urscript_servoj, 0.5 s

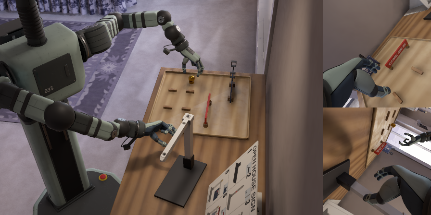R joints 91 -17 41 87 -20 40 -142, 439 253 867, 84 33 -42, -36 93 0, 52, tips 13 7 105, 20 71 105, 5 72 105, -9 34 55. L joints 112 139 80 108 63 6 -95, 207 593 890, 5 -9 -99, -89 -46 0, 51, tips 12 -8 105, 20 -70 105, 5 -71 105, -8 -34 55. Torso joints 738. Base. Camera 1237 -424 1918, -59 48 -65, 66 75 -5
servoj([1.5921, -0.3008, 0.7210, 1.5233, -0.3476, 0.6935, -2.4845]) # right
rq_move(92) # right
set_thumb([0.013, 0.007, 0.105]) # right
set_index([0.020, 0.071, 0.105]) # right
set_middle([0.005, 0.072, 0.105]) # right
set_ring([-0.009, 0.034, 0.055]) # right
servoj([1.9527, 2.4179, 1.4010, 1.8844, 1.0910, 0.1005, -1.6613]) # left
rq_move(95) # left
set_thumb([0.012, -0.008, 0.105]) # left
set_index([0.020, -0.070, 0.105]) # left
set_middle([0.005, -0.071, 0.105]) # left
set_ring([-0.008, -0.034, 0.055]) # left
set_torso([0.738])
set_base([0.000, 0.000, 0.0000])

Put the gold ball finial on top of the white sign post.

rq_move(91) # right
servoj([1.9467, 2.4522, 1.3319, 1.5620, 0.9757, 0.0195, -2.0121]) # left
set_index([0.020, -0.071, 0.105]) # left
set_base([0.000, 0.000, -0.0001])
